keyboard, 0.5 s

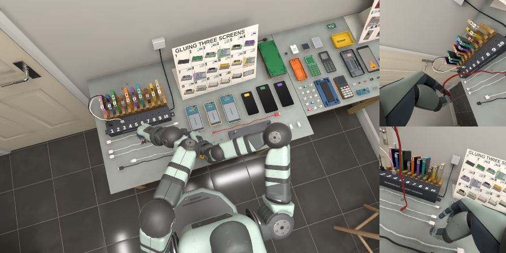R 6 1161 245, -53 85 -4, -7 1 100, 15, tips 13 20 105, 13 58 105, 5 37 62, -8 34 55. L -150 941 204, -30 91 -28, 70 0 -72, 0, tips 13 -33 104, 14 -47 105, 6 -38 53, -8 -36 47. Base. Camera 1253, 2 96 26, 100 -2 0

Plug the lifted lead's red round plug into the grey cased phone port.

R> a42 f10 w6 q6 j3 x1 thumb 0 1 0 index 0 -1 0
